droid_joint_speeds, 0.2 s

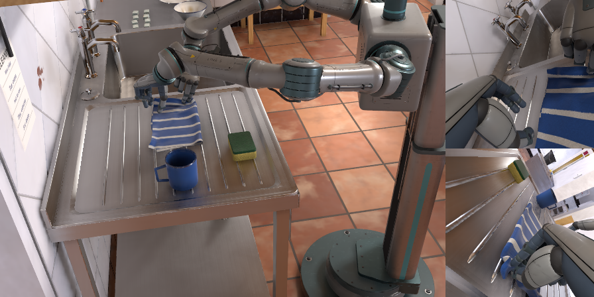R joints 111 -2 33 45 31 -64 -89, 669 70 914, 31 13 -94, -26 96 5, 0, tips 12 40 123, 22 49 119, 6 52 125, -8 28 64, -17 31 56. L joints 109 39 68 62 -52 -54 -2, 733 214 972, 12 2 -99, -84 54 -9, 33, tips 15 -23 122, 23 -72 123, 7 -72 123, -9 -32 78, -18 -32 71. Torso joints 735. Camera 295 1423 1720, 16 -79 -59, -99 -15 -5

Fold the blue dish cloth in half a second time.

[0.00, -0.01, 0.00, 0.00, 0.00, 0.00, 0.00, 1.00, 0.000, 0.000, 0.000, 0.000, 0.000, 0.000, 0.000, 0.000, 0.000, 0.000, 0.000, 0.000, 0.000, 0.000, 0.000, 0.28, 0.14, -0.44, 0.26, -0.34, 0.14, 0.87, 0.64, 0.000, 0.000, 0.000, 0.000, 0.000, 0.000, 0.000, 0.000, 0.000, 0.000, 0.000, 0.000, 0.000, 0.000, 0.000, 0.000]
